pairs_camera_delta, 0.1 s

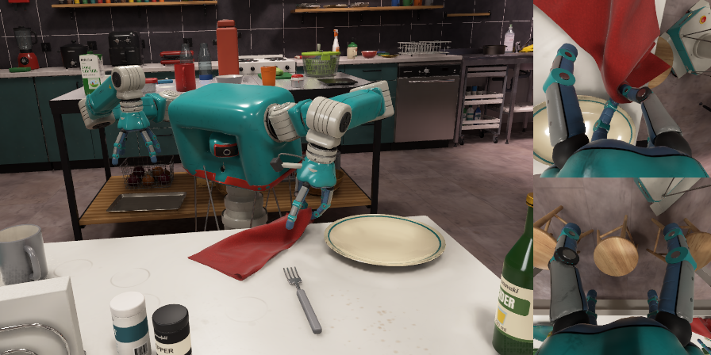R -366 -63 1285, 3 95 31, 78 17 -60, 126, tips 0 -73 123, 72 0 123, 0 72 123, -72 0 123. L 89 75 968, -15 90 41, -81 -35 46, 0, tips 0 4 124, 76 0 121, 0 -8 122, -75 0 122. Camera 426, -3 -95 -31

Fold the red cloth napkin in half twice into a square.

R: position x=+0 y=+0 z=+0 | L: position x=+6 y=+10 z=-8 rotation rx=+0.7 ry=+0.8 rz=+0.9 grip=+1 thumb thumb_x=+0 thumb_y=-33 thumb_z=-31 index index_x=+0 index_y=+0 index_z=+0 middle middle_x=+0 middle_y=+41 middle_z=-44 ring ring_x=+0 ring_y=+0 ring_z=+0
